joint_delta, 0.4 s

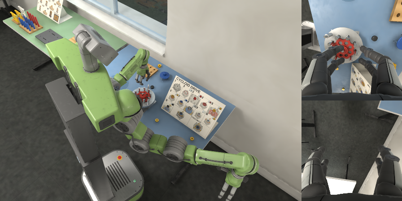R joints 57 26 63 27 113 156 26, 371 -648 345, 0 0 -100, 87 49 0, 126, tips 18 -74 147, 18 74 147, -18 74 147, -18 -74 147. L joints 12 -10 59 64 120 148 -56, 491 279 199, 0 -1 -100, 96 28 0, 39, tips 18 28 147, 18 -27 147, -18 -27 147, -18 27 147. Torso joints 758. Base. Camera -189 -716 1462, 38 50 -78, 82 -57 4

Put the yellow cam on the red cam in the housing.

R501500499500500500500500 L532573412500527462625499t500499500i500501500m500500500r500500500 B500500500
